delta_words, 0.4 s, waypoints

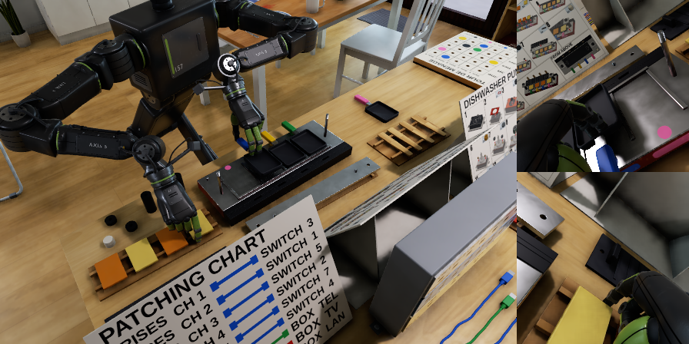R -210 741 543, 0 100 0, 55 0 -84, 50, tips 15 2 125, 15 90 126, 6 45 63, -10 43 56, -22 42 51. L -72 691 797, -3 99 -11, -59 7 80, 71, tips 15 -5 124, 24 -91 125, 7 -91 125, -10 -42 56, -22 -41 51. Base. Camera 767, -3 71 70, 100 5 0

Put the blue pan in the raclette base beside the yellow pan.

R right 0 close 15t501516500i501484500m500499500r500500500l501499501 L right 1 down 7 tipaway 0 close 15t501482499i499508500m500509499r500500500l501501501 B500500500
